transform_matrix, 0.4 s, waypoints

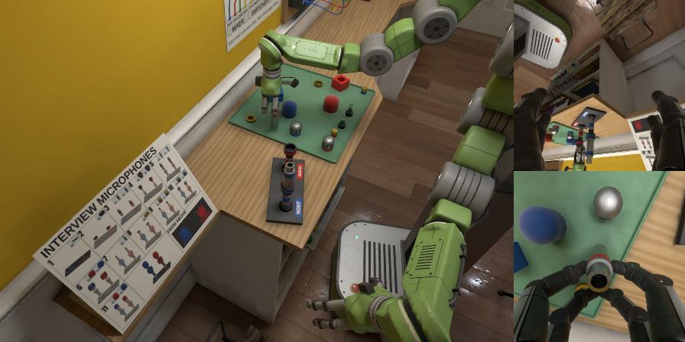R 584 -182 95, 0 0 -100, -8 100 0, 23, tips 19 -19 146, 18 20 146, -18 4 146, -18 -6 146. L 304 503 181, 26 -43 -87, 85 52 0, 126, tips 18 74 147, 18 -74 147, -18 -74 147, -18 74 147. Base. Camera 435 830 946, 12 -64 -76, -98 -20 0
right matrix: -0.996 -0.085 0.000 0.584 -0.085 0.996 -0.002 -0.182 0.000 -0.002 -1.000 0.095; gripper: 0.023; thumb: 0.019 -0.019 0.146; index: 0.018 0.020 0.146; middle: -0.018 0.004 0.146; ring: -0.018 -0.006 0.146
left matrix: -0.453 0.852 0.264 0.304 0.737 0.524 -0.426 0.503 -0.501 0.002 -0.865 0.181; gripper: 0.126; thumb: 0.018 0.074 0.147; index: 0.018 -0.074 0.147; middle: -0.018 -0.074 0.147; ring: -0.018 0.074 0.147
base: 0.000 0.000 0.000

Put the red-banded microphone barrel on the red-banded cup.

right matrix: -0.996 -0.085 -0.003 0.576 -0.085 0.996 -0.002 -0.163 0.003 -0.001 -1.000 0.192; gripper: 0.008; thumb: 0.019 0.002 0.137; index: 0.018 -0.011 0.131; middle: -0.018 -0.027 0.126; ring: -0.018 0.025 0.127
left matrix: -0.453 0.851 0.264 0.304 0.738 0.524 -0.425 0.503 -0.500 0.002 -0.866 0.181
